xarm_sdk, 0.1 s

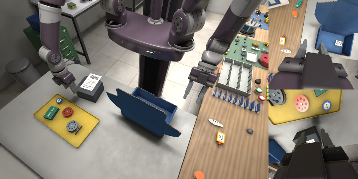R 447 -237 109, -1 1 -100, -6 -100 -1, 53. L 280 329 210, 57 0 -82, 0 -100 0, 42. Base. Camera 684 276 710, -52 -29 -80, -48 88 0
right.set_servo_cartesian([446.9, -237.0, 109.5, -179.5, 0.5, -3.4])
right.set_gripper_position(478)
left.set_servo_cartesian([280.5, 328.5, 209.6, 179.9, -35.0, -0.1])
left.set_gripper_position(383)
base.move(0.0, 0.0, 0.0)

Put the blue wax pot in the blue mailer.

right.set_servo_cartesian([484.2, -279.5, 97.4, -180.1, 0.0, -3.4])
left.set_servo_cartesian([280.6, 328.6, 209.6, 180.0, -35.0, -0.1])
